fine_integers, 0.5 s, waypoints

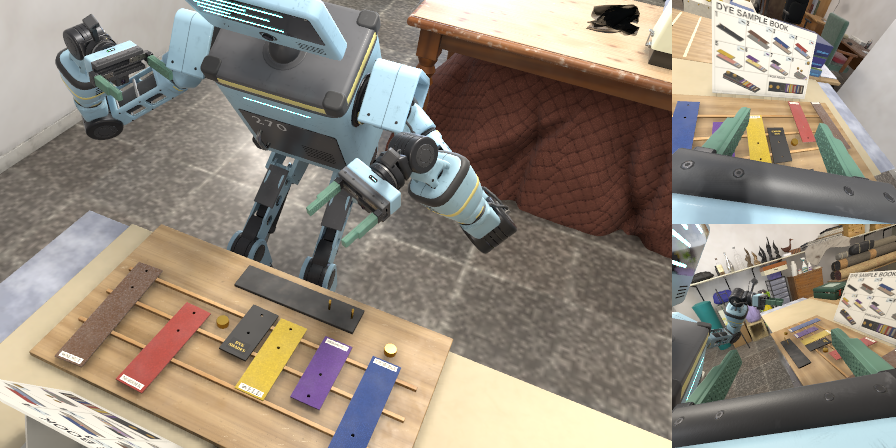R 381 -207 1080, 34 94 -7, 94 -34 -4, 110. L 528 277 1019, 85 -40 -34, -38 -92 12, 80. Camera 1271 534 1723, -71 -23 -67, -38 92 8
38067,-20721,108009,-15309,-10377,-13896,11000,52772,27721,101879,23089,-3658,15728,8000

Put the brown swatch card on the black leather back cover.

38075,-20774,107988,-15314,-10358,-13913,11000,58585,10509,96114,26238,-2097,14173,8000
